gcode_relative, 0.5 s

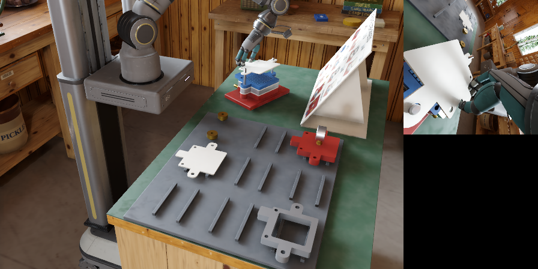R 371 181 104, -22 16 -96, -46 -89 -5, 23, tips 13 20 105, 18 54 106, 3 56 106. Base. Camera 721 -1070 657, -32 77 -55, 93 38 -1

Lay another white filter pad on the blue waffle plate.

G91 G1 X1.1 Y0.0 Z-16.8 A0.2 B1.2 C-0.1 S7.5
